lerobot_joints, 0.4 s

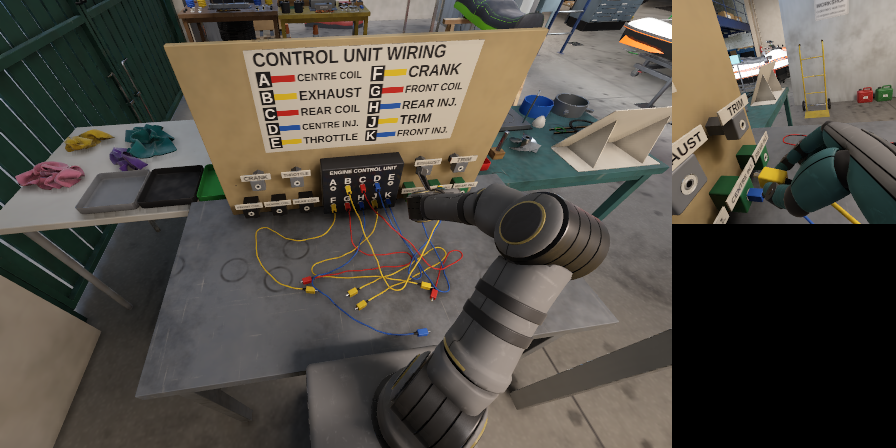R joints 55 38 44 110 57 -52 12, 571 -244 160, 81 -14 -57, -17 -99 0, 3, tips 14 28 103, 14 51 105, 5 38 53. Torso joints 587. Base. Head -8 49. Camera 16 147 706, 65 -9 -75, -14 -99 0
{"j1.pos": 54.5, "j2.pos": 38.4, "j3.pos": 44.3, "j4.pos": 109.6, "j5.pos": 56.9, "j6.pos": -51.9, "j7.pos": 12.0, "grip.pos": 4, "thumb_x.pos": 13.7, "thumb_y.pos": 28.4, "thumb_z.pos": 103.5, "index_x.pos": 13.5, "index_y.pos": 51.0, "index_z.pos": 104.5, "middle_x.pos": 5.4, "middle_y.pos": 37.6, "middle_z.pos": 52.9, "t1.pos": 586.8, "forward.pos": 0.0, "left.pos": 0.0, "turn_left.pos": 0.0, "pan.pos": -8.1, "tilt.pos": 49.0}

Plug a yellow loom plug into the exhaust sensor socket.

{"j1.pos": 52.9, "j2.pos": 41.4, "j3.pos": 44.7, "j4.pos": 102.4, "j5.pos": 54.4, "j6.pos": -43.9, "j7.pos": 5.3, "grip.pos": 0, "thumb_x.pos": 14.7, "thumb_y.pos": 40.7, "thumb_z.pos": 99.6, "index_x.pos": 15.5, "index_y.pos": 37.5, "index_z.pos": 99.6, "middle_x.pos": 5.4, "middle_y.pos": 37.6, "middle_z.pos": 52.9, "t1.pos": 587.2, "forward.pos": 0.0, "left.pos": -0.2, "turn_left.pos": 0.0, "pan.pos": -8.1, "tilt.pos": 49.0}
